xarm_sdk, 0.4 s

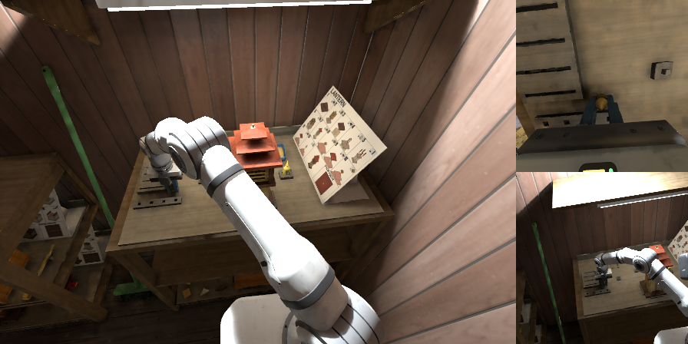R 594 421 36, -1 0 -100, 4 -100 0, 18. Head -6 46. Camera 4 142 722, 69 -7 -72, -10 -100 0
arm.set_servo_cartesian([594.4, 420.5, 35.6, 180.0, 0.3, 2.0])
arm.set_gripper_position(141)
head.move(-5.5, 46.4)

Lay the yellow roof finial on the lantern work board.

arm.set_servo_cartesian([594.6, 419.7, 33.8, 180.0, 0.3, 2.0])
arm.set_gripper_position(1)
head.move(-5.5, 46.3)
